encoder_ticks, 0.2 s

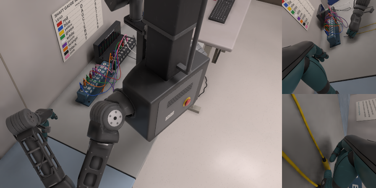R joints 28 36 -80 128 -1 -50 -16, 339 55 9, 70 8 -71, -11 99 0, 12, tips 17 28 106, 17 66 108, 6 44 74, -10 40 66. L joints -35 42 65 140 101 -101 -33, 254 397 228, -1 0 -100, -64 77 0, 96, tips 15 12 123, 21 -106 124, 4 -106 125, -13 -107 122. Torso joints 382. Base. Camera -414 559 1148, 45 -47 -76, -70 -71 3
2364,2454,1132,3502,2042,1482,1862,12,17,28,106,17,66,108,6,44,74,-10,40,66,1655,2522,2792,3646,3195,902,1674,96,15,12,123,21,-106,124,4,-106,125,-13,-107,122,382,0,0,2048

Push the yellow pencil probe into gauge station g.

2357,2453,1130,3491,2032,1495,1864,12,17,28,106,17,66,108,6,44,74,-10,40,66,1655,2522,2791,3645,3195,902,1674,96,15,12,123,21,-106,124,4,-106,125,-13,-107,122,382,0,0,2048
